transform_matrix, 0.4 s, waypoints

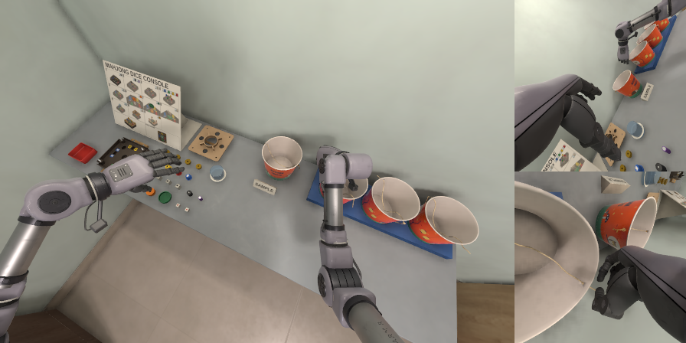R 633 -296 949, 61 -55 -57, 29 83 -48, 3, tips 16 34 108, 22 59 110, 5 43 74, -11 40 67, -27 37 60. L 469 270 1096, 42 -19 -89, -43 82 -38, 96, tips 15 12 123, 26 -105 124, 5 -106 125, -16 -106 122, -39 -101 104. Base. Head 0 62. Camera 224 0 1596, 47 0 -88, 0 -100 0
right matrix: -0.734 0.294 0.612 0.633 -0.127 0.826 -0.549 -0.296 -0.667 -0.481 -0.569 0.949; gripper: 0.003; thumb: 0.016 0.034 0.108; index: 0.022 0.059 0.110; middle: 0.005 0.043 0.074; ring: -0.011 0.040 0.067; little: -0.027 0.037 0.060
left matrix: -0.798 -0.434 0.419 0.469 -0.545 0.816 -0.194 0.270 -0.258 -0.383 -0.887 1.096; gripper: 0.096; thumb: 0.015 0.012 0.123; index: 0.026 -0.105 0.124; middle: 0.005 -0.106 0.125; ring: -0.016 -0.106 0.122; little: -0.039 -0.101 0.104
base: 0.000 0.000 0.000
head: 0.001 1.083

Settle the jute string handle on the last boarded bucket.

right matrix: -0.733 0.294 0.613 0.643 -0.127 0.827 -0.548 -0.305 -0.668 -0.479 -0.569 0.940; middle: 0.005 0.044 0.074; ring: -0.011 0.039 0.066
left matrix: -0.798 -0.434 0.419 0.469 -0.545 0.816 -0.193 0.270 -0.258 -0.383 -0.887 1.096; index: 0.026 -0.105 0.125; ring: -0.017 -0.106 0.122; little: -0.039 -0.101 0.103
